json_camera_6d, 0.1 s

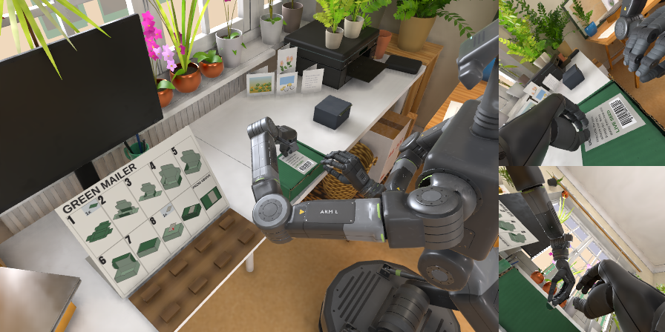R 251 -4 1101, -71 -30 64, -29 -70 -65, 12, tips 15 33 125, 21 60 125, 4 60 125, -12 61 122, -27 63 110. L 135 -50 1189, 11 60 79, -62 67 -42, 6, tips 15 -37 124, 21 -57 126, 4 -58 125, -13 -58 122, -28 -60 109. Base. Camera 1609, -2 -72 -69
{"right": {"position": [0.251, -0.004, 1.101], "rotation": [-0.643, 0.650, -0.405, -0.294, -0.697, -0.654], "gripper": 0.012, "thumb": [0.015, 0.033, 0.125], "index": [0.021, 0.060, 0.125], "middle": [0.004, 0.060, 0.125], "ring": [-0.012, 0.061, 0.122], "little": [-0.027, 0.063, 0.110]}, "left": {"position": [0.135, -0.050, 1.189], "rotation": [0.781, 0.444, -0.439, -0.615, 0.668, -0.419], "gripper": 0.006, "thumb": [0.015, -0.037, 0.124], "index": [0.021, -0.057, 0.126], "middle": [0.004, -0.058, 0.125], "ring": [-0.013, -0.058, 0.122], "little": [-0.028, -0.060, 0.109]}, "base": [0.000, 0.000, 0.000]}

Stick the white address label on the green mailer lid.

{"right": {"position": [0.255, -0.006, 1.102], "rotation": [-0.644, 0.649, -0.405, -0.293, -0.698, -0.653], "gripper": 0.017, "thumb": [0.015, 0.030, 0.125], "index": [0.021, 0.064, 0.125], "middle": [0.004, 0.064, 0.125], "ring": [-0.012, 0.065, 0.122], "little": [-0.027, 0.067, 0.110]}, "left": {"position": [0.135, -0.048, 1.191], "rotation": [0.780, 0.443, -0.443, -0.617, 0.666, -0.420], "gripper": 0.013, "thumb": [0.015, -0.031, 0.125], "index": [0.021, -0.060, 0.126], "middle": [0.004, -0.061, 0.125], "ring": [-0.013, -0.061, 0.122], "little": [-0.028, -0.063, 0.109]}, "base": [0.000, 0.000, 0.000]}
